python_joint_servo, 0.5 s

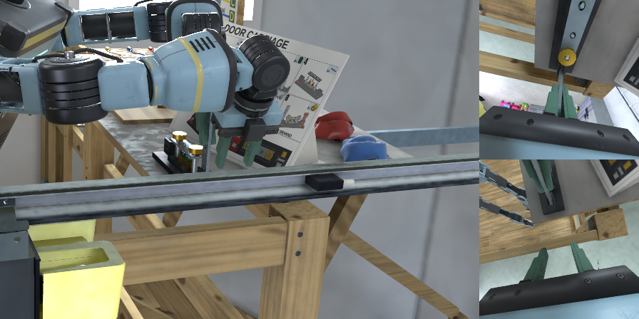R joints 124 32 -90 64 -63 95 -84, 595 -198 108, -18 33 -93, 88 48 0, 45. L joints 125 7 -88 82 94 -76 14, 533 -85 108, 16 -30 -94, 87 49 -1, 6. Torso joints 412. Base. Camera 674 -1553 555, -5 95 -31, 99 8 8
right.servo_j([2.172, 0.557, -1.573, 1.110, -1.107, 1.660, -1.474])
right.gripper.move(0.045)
left.servo_j([2.189, 0.125, -1.530, 1.424, 1.642, -1.320, 0.253])
left.gripper.move(0.006)
torso.move(0.412)
base.move(0.000, 0.000, 0.000)

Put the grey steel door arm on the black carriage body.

left.servo_j([2.181, 0.128, -1.534, 1.433, 1.634, -1.313, 0.258])
left.gripper.move(0.000)
